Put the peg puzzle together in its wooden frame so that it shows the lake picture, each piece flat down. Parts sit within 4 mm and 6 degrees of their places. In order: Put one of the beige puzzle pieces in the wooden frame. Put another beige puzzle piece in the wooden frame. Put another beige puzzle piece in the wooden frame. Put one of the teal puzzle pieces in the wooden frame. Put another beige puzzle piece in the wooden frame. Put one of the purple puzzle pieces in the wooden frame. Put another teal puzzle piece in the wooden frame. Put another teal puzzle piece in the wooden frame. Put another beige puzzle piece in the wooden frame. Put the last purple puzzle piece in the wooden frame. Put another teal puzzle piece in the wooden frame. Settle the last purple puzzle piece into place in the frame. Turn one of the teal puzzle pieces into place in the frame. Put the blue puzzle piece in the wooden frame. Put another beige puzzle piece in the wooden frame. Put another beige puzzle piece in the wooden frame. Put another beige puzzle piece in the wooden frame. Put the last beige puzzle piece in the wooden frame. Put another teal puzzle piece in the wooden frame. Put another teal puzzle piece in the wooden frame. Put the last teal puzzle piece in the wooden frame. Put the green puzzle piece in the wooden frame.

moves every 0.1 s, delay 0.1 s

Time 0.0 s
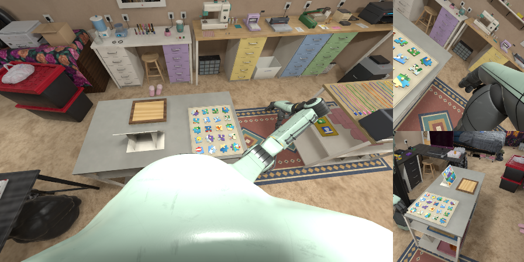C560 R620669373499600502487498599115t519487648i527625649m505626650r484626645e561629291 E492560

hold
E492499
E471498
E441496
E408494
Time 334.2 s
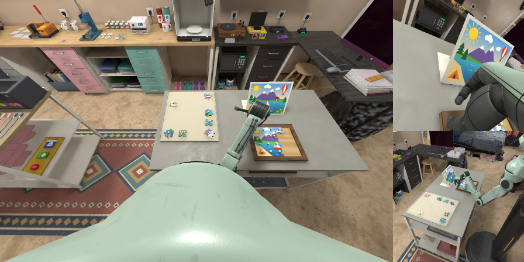C557 R580670378503600505554494584014t520533648i521579650m508552590r486548580e520655285 E500557

R453499514499493501500
R454498517499492501500
R456497520500491501500
R458495525500490501500
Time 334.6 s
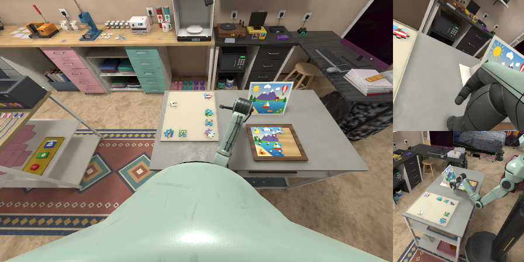C557 R560669385502600504545495589014t520533648i521579650m508552590r486548580e514655288 E500557

R462493529499490501500
R466490534499490500500
R470489536500490500500
R474487537500491501500
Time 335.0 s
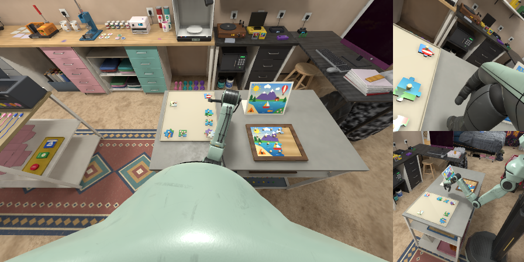C557 R544665399501600503531497595014t520533648i521579650m508552590r486548580e512649298 E500557

R476485538500492501500
R478484540501492500500
R480484541501492500500
R483484542500493500500
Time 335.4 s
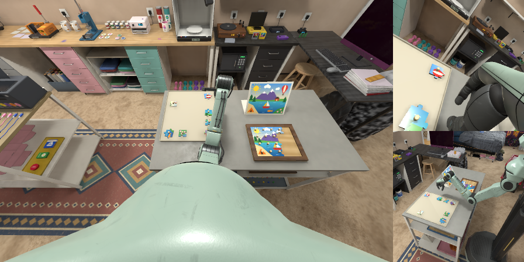C557 R533658416500600503518497598014t520533648i521579650m508552590r486548580e511639312 E500557

R484483542500493500500
R486483542501493500500
R488483541501494500500
R490484537501495500500
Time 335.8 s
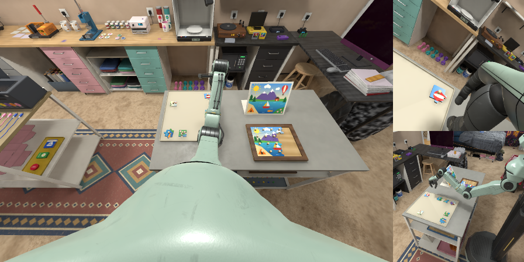C557 R526651435500600501507499600014t520533648i521579650m508552590r486548580e510622327 E500557

R492486531502496500500
R495490525502496500500
R497493521501497500500
R498494517501498500500
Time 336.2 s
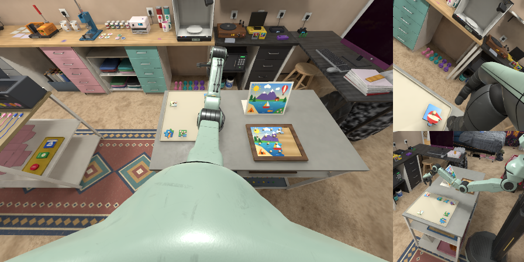C557 R523645448500600501501499600014t520533648i521579650m508552590r486548580e510607336 E500557

R498495513
R499497510501499500500
R499498507
R499498506501499500500
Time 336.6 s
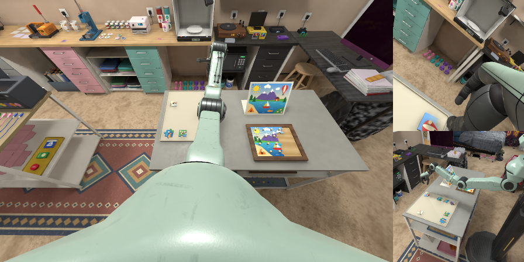C557 R523643453500600501498499600014t520533648i521579650m508552590r486548580e510600339 E500557

R499499505
R499500503
hold
hold
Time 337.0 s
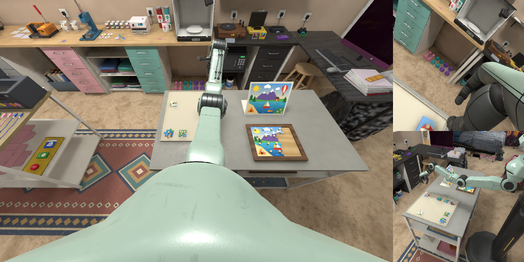C557 R522642455499600502498498600014t520533648i521579650m508552590r486548580e510597340 E500557

hold
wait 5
R499503499
R499508499e507503500
R499514500e507509500
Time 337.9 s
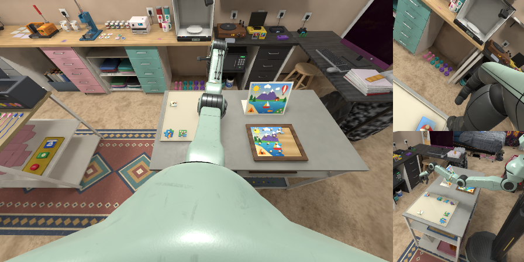C557 R523643455499600502498498600014t520533648i521579650m508552590r486548580e510599340 E500557

R499521500e507515500
R499525500e507518500
R499525500e507518500
R499522499e507518500
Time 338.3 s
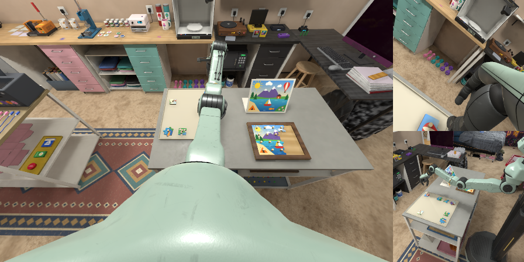C557 R523644455499600502498498600014t520533648i521579650m508552590r486548580e510599339 E500557

R499519499e507516500
R498518500e507515500
R498520500e507516500
R499520500e507517500
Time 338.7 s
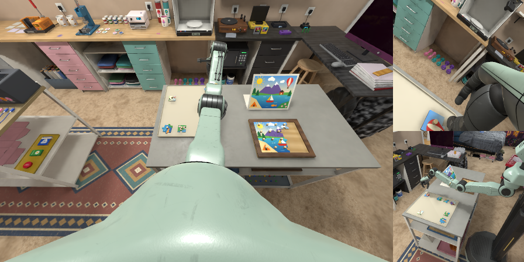C557 R523644455499600502498498600014t520533648i521579650m508552590r486548580e511599340 E500557

R499521499e507518500
R499520499e507516500
R499518500e506514500
R499518500e507515500
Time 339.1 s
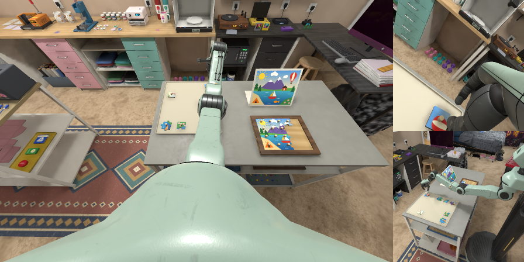C557 R523644455499600502498498600014t520533648i521579650m508552590r486548580e511599339 E500557

R499520499e506517500
R499519499e506516500
R499515500e506513501
R499508500e506509501
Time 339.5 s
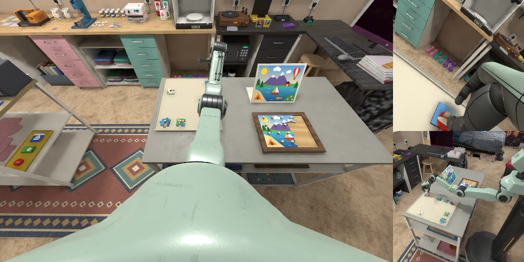C557 R523644455499600502498498600014t520533648i521579650m508552590r486548580e511599339 E500557

hold
hold
hold
hold
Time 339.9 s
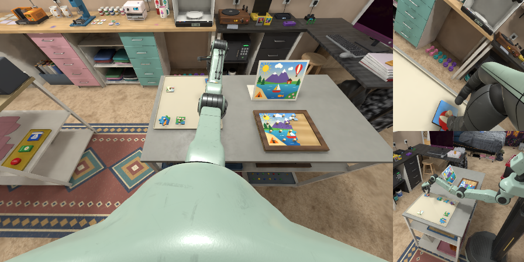C557 R523642455499600502498498600014t520533648i521579650m508552590r486548580e511598340 E500557

R498503500
R499505500
R499507501
R499509501499500500500
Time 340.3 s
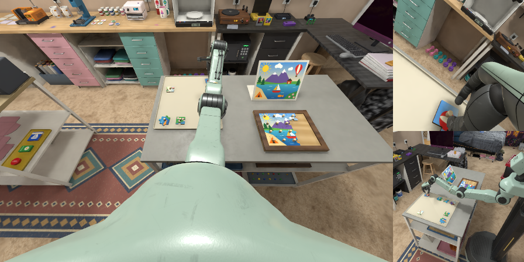C557 R523643456499600502498498600014t520533648i521579650m508552590r486548580e511597340 E500557

R499510501
R499510500
R499509499
R499507500
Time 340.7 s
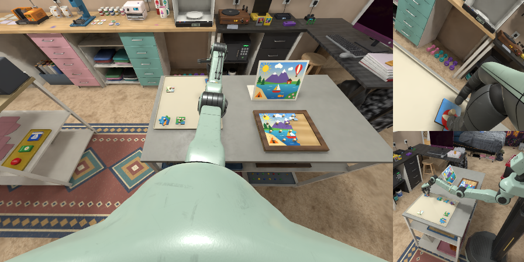C557 R523647456499600501498499600014t520533648i521579650m508552590r486548580e511597340 E500557

R499505500
hold
hold
hold
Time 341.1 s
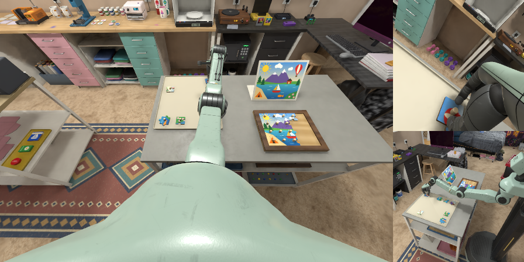C557 R523649456499600501498499600014t520533648i521579650m508552590r486548580e511597340 E500557

Rt500503500i500497500
Rt500505500i500496500
Ri500495500
Rt500504500i501495500
Rt500503500i501495500
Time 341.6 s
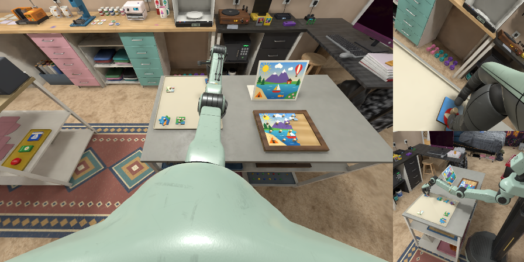C557 R523649456499600501498499600007t520537648i521575650m508552590r486548580e511597340 E500557

Rt500503500i501495500
Rt500503500i500495500
Rt500503500i500495500
R499500500t500504500i500497500
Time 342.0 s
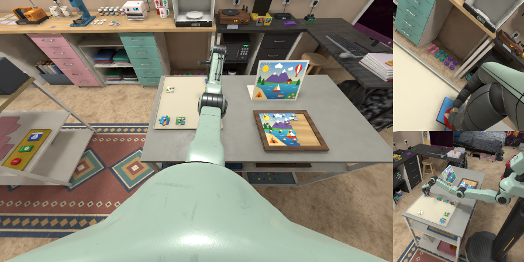C557 R523649456499600501498499600001t520541648i521569650m508552590r486548580e511597340 E500557

R499499500t500502499i501497499m500500499r500500499
R499498499t500507498i501493497m500500497r500500497
R499497499t501511496i502488495m500499496r500500496
Rm500500496
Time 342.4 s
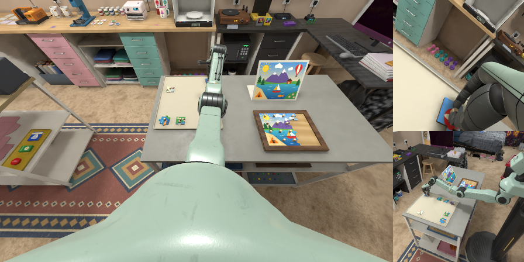C557 R523648456499600501498499600000t519541648i522568650m508552588r486548578e511597340 E500557

Rt502512496i502489496m500500496r500500496
Rm500500496
Rm500500496r500500497
Rm500500496r500501497
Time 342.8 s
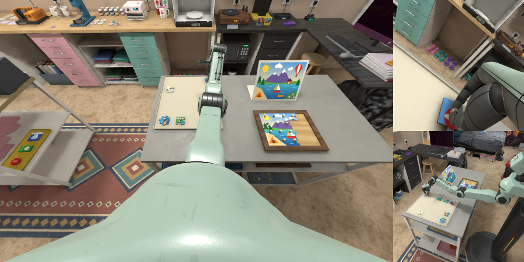C557 R523647456499600501498499600000t519542648i522567650m508552583r486548574e511597340 E500557

R499497500
R499492500t502511497m500500496r500501497e505491499
R499486499e506486499
R499480499m500501497r500501497e505482499
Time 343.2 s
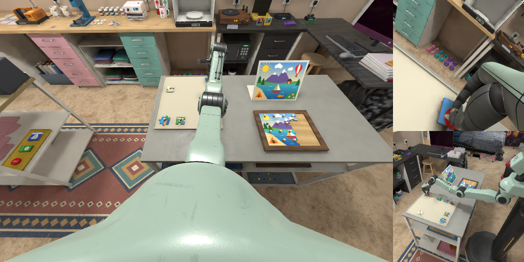C557 R523646456499600502498498600000t519542648i522567650m508552578r486550570e511596340 E500557

R499482499e506482499
R499485500e505482499
R499488500500500500500m500501499r500501499e506484499
R499488500e506484499
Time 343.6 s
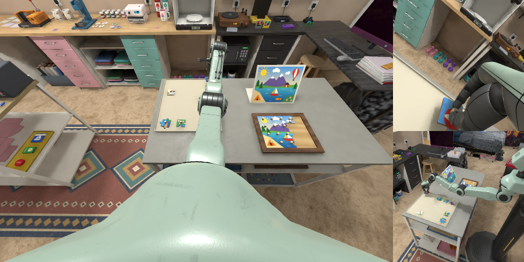C557 R523644456499600502498498600000t519542648i522567650m508553576r486550568e511596340 E500557

R499487499e506483499
R499485499e506481499
R499484499e506480499
R499484500e506479499
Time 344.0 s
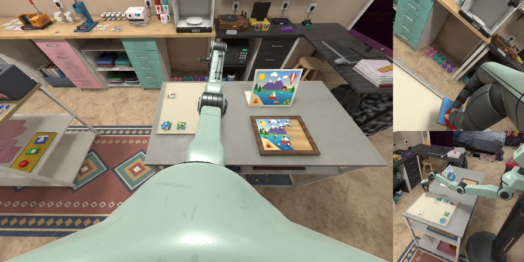C557 R523645456499600502498498600000t519542648i522567650m508554576r486551567e511596340 E500557

R498484500e506480500
R498484500e506481500
R499485499e506482499
R499484499e506480499
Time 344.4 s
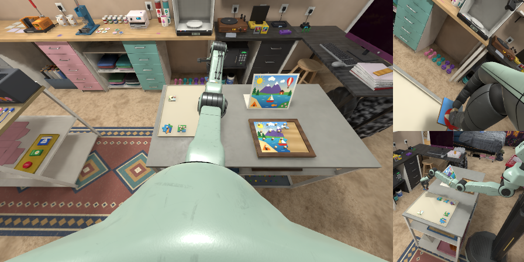C557 R523645456499600502498498600000t519542648i522567650m508554576r486551567e511596340 E500557

R499483499e506479499
R499483500e506478500
R499484500e506479500
R499485500e506480500
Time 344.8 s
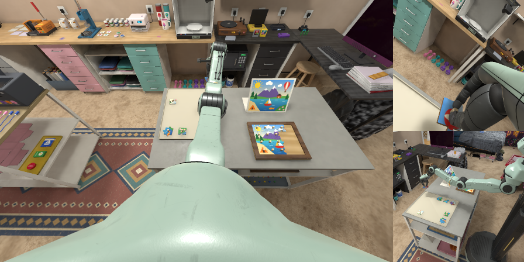C557 R523645456499600502498498600000t519542648i522567650m508554576r486551567e511596340 E500557

R499485499e506481499
R499485499e506480499
R499488500t503512497e506480499
R498494500e506486499
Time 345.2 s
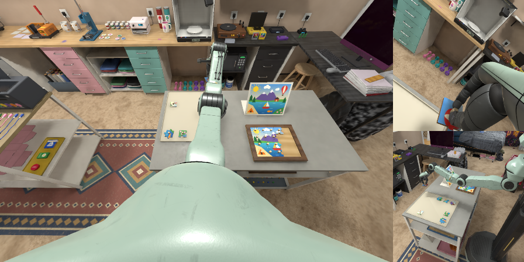C557 R523646456499600502498498600000t519542648i522567650m508554576r486551567e510596340 E500557

hold
hold
hold
hold
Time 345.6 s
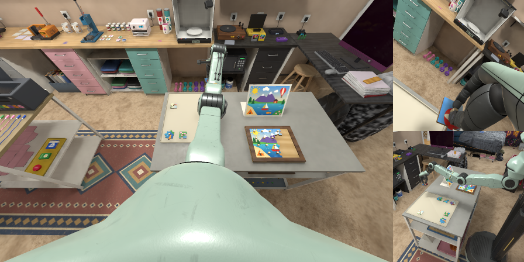C557 R523647456499600502498498600000t520542648i522567650m508554576r486551567e510597340 E500557

R500501496500501500500
R500503492500502500500
R500507488500503500500
R501507485500504500500
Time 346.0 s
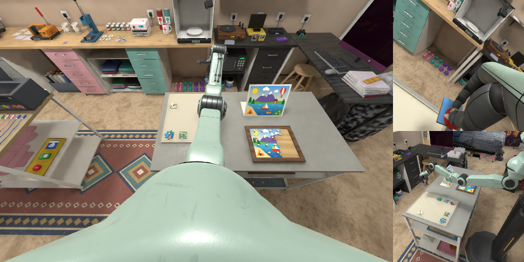C557 R523647454499600502500498600000t520542648i522567650m508554576r486551567e510604337 E500557

R502510479500505500500
R503512474499506499500
R506516467499508500500
R508518463499509500500
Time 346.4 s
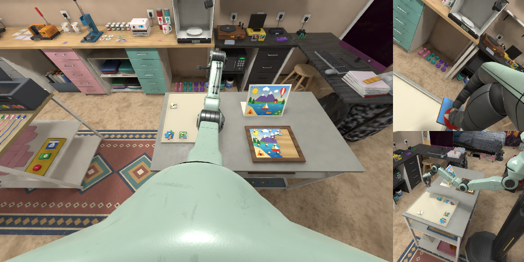C557 R525651444500600503509497600000t520542648i522567650m508554576r486551567e509620328 E500557

R510520460499510500500
R511519459499511500500
R513520458499512500500
R515520458499512500500
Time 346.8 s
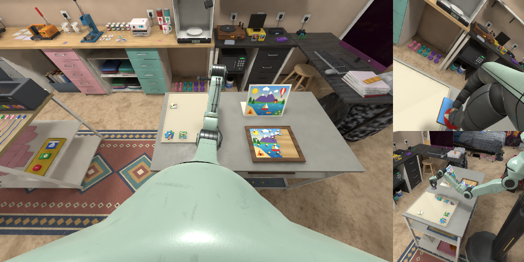C557 R530659425500600503525497597000t520542648i522567650m508554576r486551567e508637314 E500557

R518520458498513500500
R520519459498513500500
R522518459498514500500
R524517460499514500500
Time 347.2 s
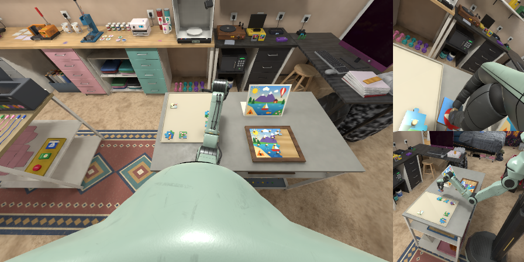C557 R539667406500600503543497590000t520542648i522567650m508554576r486551567e509649300 E500557

R526516462499515499500
R530515465499517499500
R534512470499518500500
R538509474499518500500i501490497
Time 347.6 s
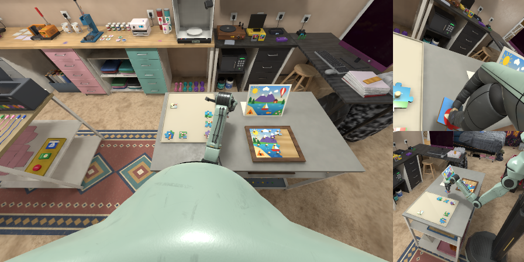C557 R552673390501600503564497577000t520542648i522567650m508554576r486551567e510655289 E500557

R541505479499516500500
R543504482499514500500
R545503486499513499500
R547502488499512499500
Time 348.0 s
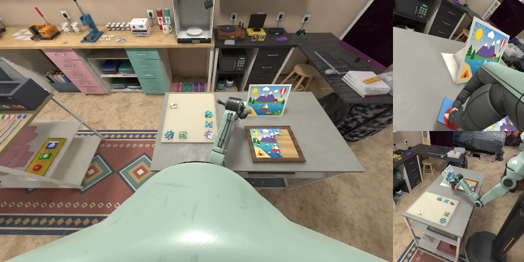C557 R570675380500600502580498560000t520543648i522568650m508554576r486551567e515654288 E500557

R547501489499511499500
R546501489500510499500
R546502490500510499500
R546502491500510499500
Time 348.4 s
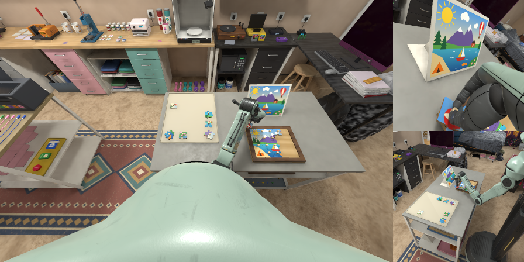C557 R591676374501600502589499546000t520543648i522568650m508554576r486551567e524651290 E500557

R546501492500510499500
R546501492500510499500
R547500492500510499500
R548500492500511499500
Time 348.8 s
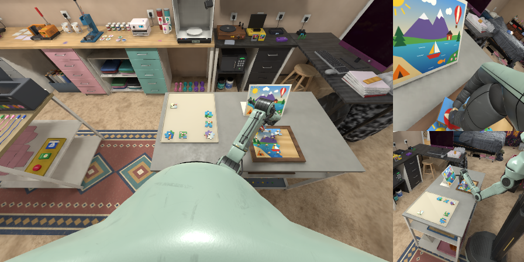C557 R612676370501600501595499532000t520543648i522568650m508554576r486551567e534645294 E500557

R548501493500511499500
R547501493500512499500
R545502493500513499500
R544503493500514499500
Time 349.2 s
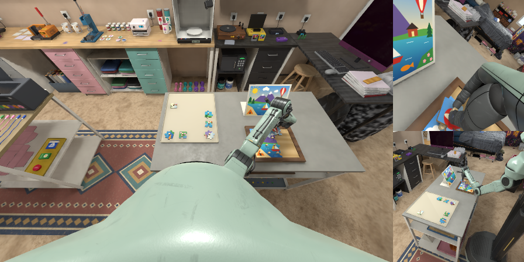C557 R633677367501600501599499515000t520543648i522568650m508554576r486551567e545635298 E500557

R535503495501514499500
R524503497501512498500
R513504498500510498500
R506503499500508499500
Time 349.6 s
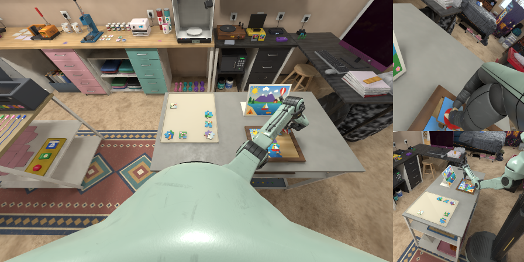C557 R647678364501600501600499495000t520543648i522568650m508554576r486551567e553625303 E500557

R501505500500505499500
R499507500500503499500
R497509500
R498507500
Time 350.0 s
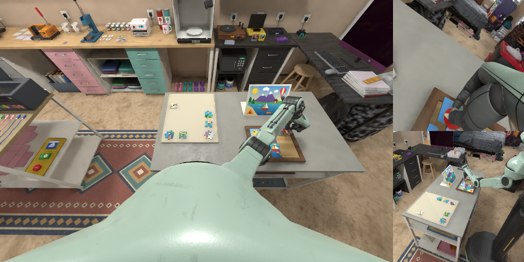C557 R649681364502600501599499488000t520543648i522568650m508554576r486551567e554624304 E500557

R498507499
R498505499
R498503499
hold
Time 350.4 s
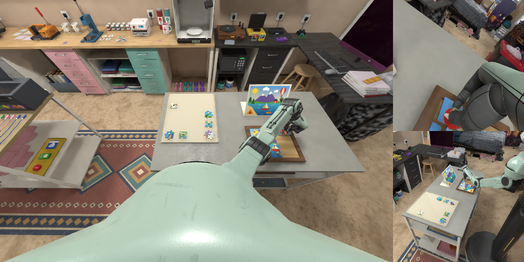C557 R649684365502600501599498488000t520543648i522568650m508554576r486551567e554624304 E500557

hold
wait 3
R498499499
hold
hold
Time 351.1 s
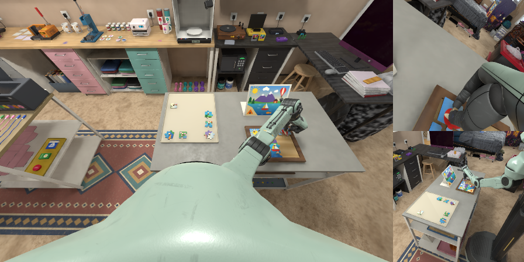C557 R649684365502600501599498488000t520543648i522568650m508554576r486551567e554624304 E500557

R498500500499500499500
R498501500t501511496i502488496
R497502501499501498500
R497503501499501497500
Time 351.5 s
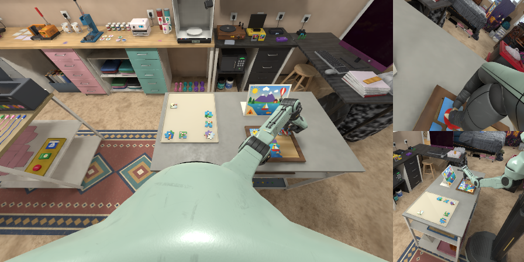C557 R649684365503600500599496487000t520543648i522568650m508554576r486551567e553624304 E500557

R497502500
R497502499499501499500
hold
R498500500500500499500
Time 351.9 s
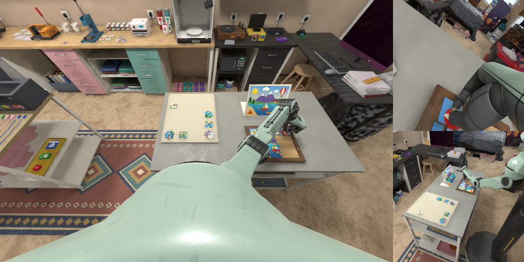C557 R648685365505600498599494486000t520543648i522568650m508554576r486551567e552624305 E500557

R498500500500500499500
hold
hold
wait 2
R498500498500502499500
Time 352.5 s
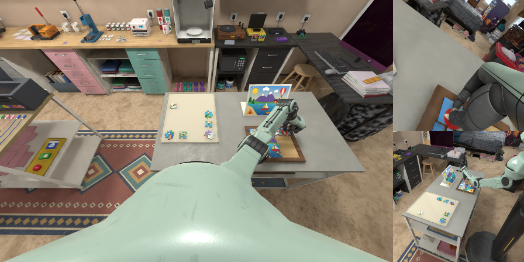C557 R648685365506600498599494486000t520543648i522568650m508554576r486551567e552624305 E500557

hold
R498501499500501499500
hold
R498501499
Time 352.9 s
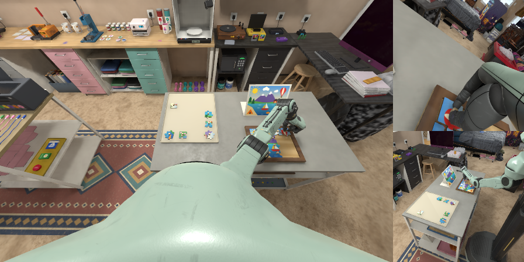C557 R649685365507600498598492484000t520543648i522568650m508554576r486551567e552624305 E500557

R498502499
R498502499
R498501499
R498501499
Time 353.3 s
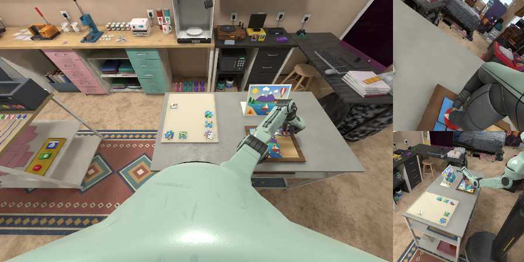C557 R649686365507600498598492484000t520543648i522568650m508554576r486551567e552624305 E500557

R498502499
hold
R498501499
hold
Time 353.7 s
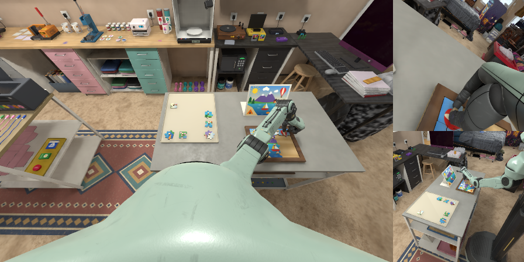C557 R649687365507600498598492484000t520543648i522568650m508554576r486551567e552624305 E500557

R498501499
R498502499
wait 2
Rt501505498i501494498
Rt501500500i500499500
Rt500499500i500501500
hold
